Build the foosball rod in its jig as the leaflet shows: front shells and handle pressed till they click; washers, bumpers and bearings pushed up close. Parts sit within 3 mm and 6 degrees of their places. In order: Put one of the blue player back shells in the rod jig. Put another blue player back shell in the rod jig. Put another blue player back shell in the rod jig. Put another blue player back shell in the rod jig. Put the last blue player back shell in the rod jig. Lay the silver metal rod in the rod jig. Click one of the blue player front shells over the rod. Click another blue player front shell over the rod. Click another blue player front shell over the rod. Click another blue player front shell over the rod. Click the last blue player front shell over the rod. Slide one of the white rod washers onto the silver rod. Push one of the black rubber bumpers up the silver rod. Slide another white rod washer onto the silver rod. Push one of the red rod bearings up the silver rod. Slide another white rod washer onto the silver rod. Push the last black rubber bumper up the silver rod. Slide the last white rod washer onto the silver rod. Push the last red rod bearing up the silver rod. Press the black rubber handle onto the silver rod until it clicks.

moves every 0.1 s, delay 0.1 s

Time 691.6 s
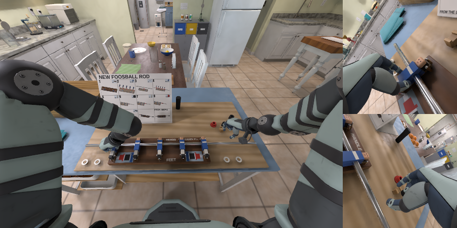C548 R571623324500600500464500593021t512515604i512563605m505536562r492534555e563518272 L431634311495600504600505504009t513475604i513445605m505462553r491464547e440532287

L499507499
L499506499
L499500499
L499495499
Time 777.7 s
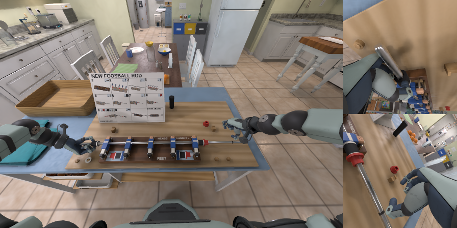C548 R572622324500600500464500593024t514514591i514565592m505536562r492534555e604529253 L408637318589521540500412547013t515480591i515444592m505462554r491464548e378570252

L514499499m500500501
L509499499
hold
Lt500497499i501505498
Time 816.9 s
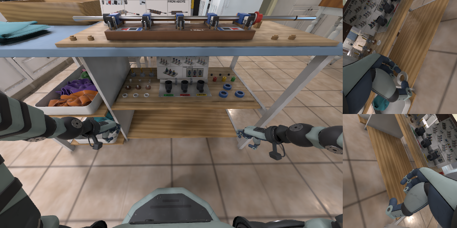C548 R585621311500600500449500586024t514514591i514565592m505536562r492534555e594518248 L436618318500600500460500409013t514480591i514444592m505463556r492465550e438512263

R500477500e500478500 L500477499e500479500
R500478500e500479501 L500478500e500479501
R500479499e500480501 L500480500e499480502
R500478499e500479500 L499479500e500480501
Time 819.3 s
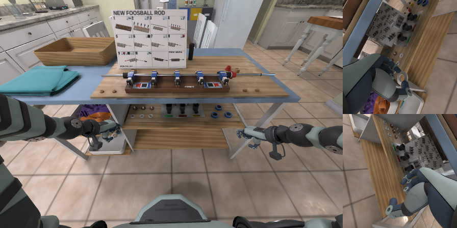C548 R585621311500600500449500586024t514514591i514565592m505536562r492534555e594518248 L436618318499600500460500409013t514480591i514444592m505463556r492465550e438512262

R499478500e500479501 L499478499e500479501
R500478500e500479501 L499478499e500479501
R500478499e500479501 L500478499e500479501
R500480499e501480502 L500480499e499480503
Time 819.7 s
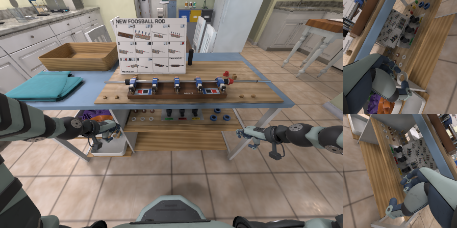C548 R585621311500600500449500586024t514514591i514565592m505536562r492534555e594518248 L436618318499600500460500409013t514480591i514444592m505463556r492465550e438512262

R499483499e502482504 L500483499e498482505
R499486499e503484504 L500486499e497484506
R499489499e502489503 L500490499e498489504
R500492499e500493501 L499493499e500494502
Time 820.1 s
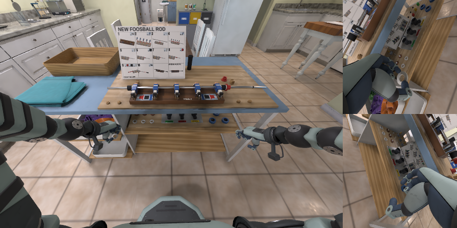C548 R585623311500600500449500586024t514514591i514565592m505536562r492534555e595519249 L436620318499600500459500409013t514480591i514444592m505463556r492465550e437514264

Lt501499499m500500501r500500501
hold
hold
hold
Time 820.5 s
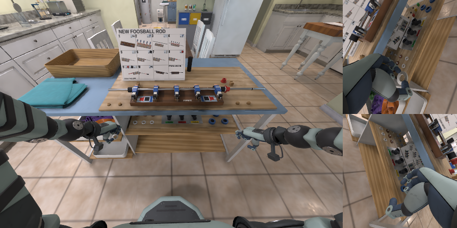C548 R585623311500600500449500586024t514514591i514565592m505536562r492534555e595520249 L436620318499600500460500409013t515480591i514444592m505463557r492465550e438514264

R500498499 L500498500
R500494499e500495501 L500494500e500496500
R499488499e500489501 L500488499e499489501
R499482499e500483502 L499482499e499483501
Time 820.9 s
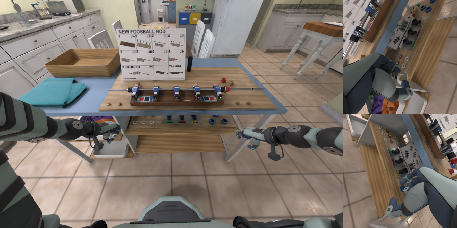C548 R585622311500600500449500586024t514514591i514565592m505536562r492534555e594519249 L436620318499600500460500409013t515480591i514444592m505463557r492465551e438513264

R499477499e499479500 L499477499e500479500
R500472499e497476498 L499473499e502477497
R500472499e497476497 L500473499e502477497
R500478499e500480500 L500478499e500480500
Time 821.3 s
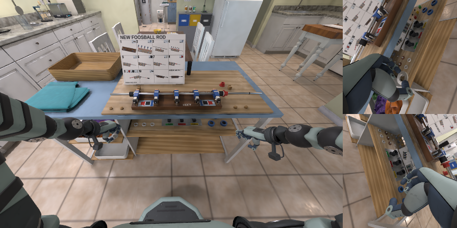C548 R585621311500600500449500586024t514514591i514565592m505536562r492534555e594518248 L436618318499600500460500409013t515480591i514444592m505463557r492465551e438512262

R499479500e501480501 L500479499e500480501
R499479500e500479501 L499479499e500480502
R500478499e500479501 L499478499e500479501
R500478498e500479501 L500478499e500480501
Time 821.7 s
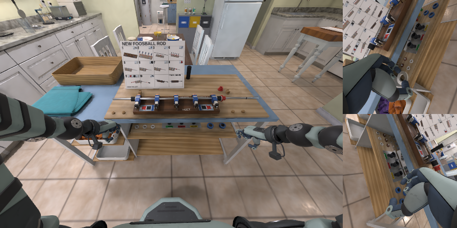C548 R585621311500600500449500586024t514514591i514565592m505536562r492534555e594518248 L436618318499600500460500409013t515480591i514444592m505463557r492465551e438512262

R499478499e500479501 L500478499e500480501
R499479499e500480502 L499480499e499480502
R500479499e501480502 L499480499e499480502
R500478499e501479501 L500478499t499499499e500479501
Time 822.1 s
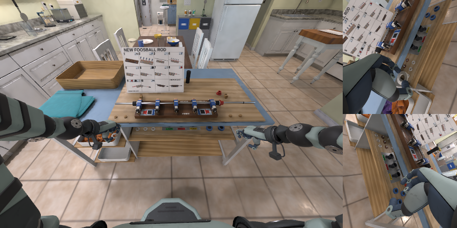C548 R585621311500600500449500586024t514514591i514565592m505536562r492534555e594518248 L436618318499600500460500409013t515480591i514444592m505463557r492465551e438512263

R500477499e500479501 L500477499e500479501
R499479499e501480502 L500479499e499480502
R499483499e503482504 L499483499e498482506
R499489499e503488505 L499490499e498488506
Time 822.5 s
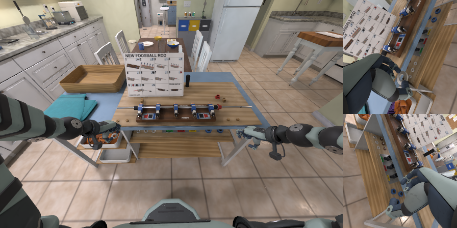C548 R585621311500600500449500586024t514514591i514565592m505536562r492534555e594518248 L436619318499600500460500409013t514480590i514444592m505463557r492465551e438513263

hold
hold
R500499499
hold
